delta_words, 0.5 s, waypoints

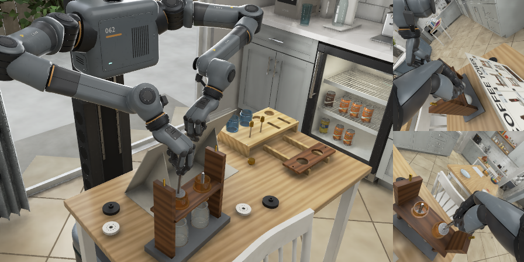R -23 641 882, 0 100 0, 88 0 -48, 0, tips 17 42 122, 24 53 124, 6 49 123, -14 43 56. L 15 655 1074, 0 100 -1, 64 1 77, 0, tips 16 -45 122, 24 -50 124, 6 -47 123, -14 -43 57. Base. Camera 937, 2 51 86, 100 -3 0

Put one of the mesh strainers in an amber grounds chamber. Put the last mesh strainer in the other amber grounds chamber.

R right 0t500502499i500498499m500498499r500500500 L right 88 up 22 away 15 tipaway 0t502494498i499505499m500502499r500500500 B500500500
